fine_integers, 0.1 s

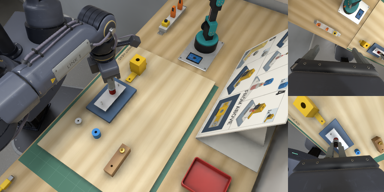R 405 -119 862, 0 0 -100, 54 -84 0, 13. L 512 252 1021, 0 0 -100, 0 -100 0, 110. Base. Camera 604 -531 1459, -12 53 -84, 98 19 -2
40475,-11854,86205,-30114,-8875,48,1345,51247,25240,102125,31411,-5,-21,11000,0,0,0

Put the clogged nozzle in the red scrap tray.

40500,-11918,86143,-28402,-13393,45,5,51245,25250,102103,31415,-2,-15,11000,0,2,1
